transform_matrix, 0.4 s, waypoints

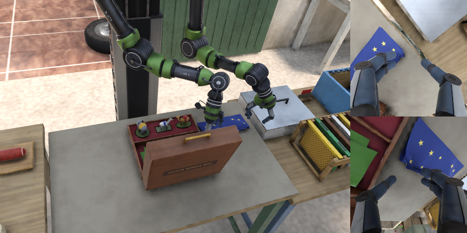R 459 214 68, -2 25 -97, -64 74 21, 51, tips 0 -35 145, 12 33 146, -12 33 147. L 453 432 76, -6 3 -100, 74 68 -2, 51, tips 0 35 146, 12 -34 147, -12 -34 147. Base. Camera 1184 -293 985, -65 28 -71, 32 94 9
right matrix: -0.770 -0.637 -0.024 0.459 -0.622 0.743 0.247 0.214 -0.139 0.205 -0.969 0.068; gripper: 0.051; thumb: 0.000 -0.035 0.145; index: 0.012 0.033 0.146; middle: -0.012 0.033 0.147
left matrix: -0.675 0.735 -0.063 0.453 0.735 0.677 0.034 0.432 0.068 -0.023 -0.997 0.076; gripper: 0.051; thumb: 0.000 0.035 0.146; index: 0.012 -0.034 0.147; middle: -0.012 -0.034 0.147
base: 0.000 0.000 0.000

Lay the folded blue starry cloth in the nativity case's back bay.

right matrix: -0.368 -0.925 -0.098 0.451 -0.917 0.343 0.205 0.214 -0.156 0.165 -0.974 0.062; gripper: 0.052
left matrix: -0.614 0.785 -0.087 0.450 0.780 0.620 0.083 0.413 0.119 -0.017 -0.993 0.066; gripper: 0.052; thumb: 0.000 0.034 0.146
